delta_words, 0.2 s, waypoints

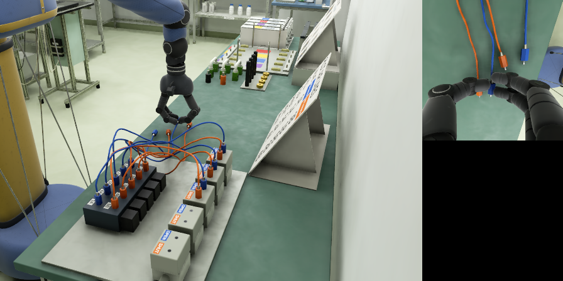R -102 590 1170, 1 100 0, -97 1 25, 3, tips 0 -16 159, 15 7 160, -15 13 161. Camera 622, 1 49 87, 100 -2 0

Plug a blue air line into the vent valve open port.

R right 1 up 11 near 5 ccw 1 close 3t500510495i500493496m500492496
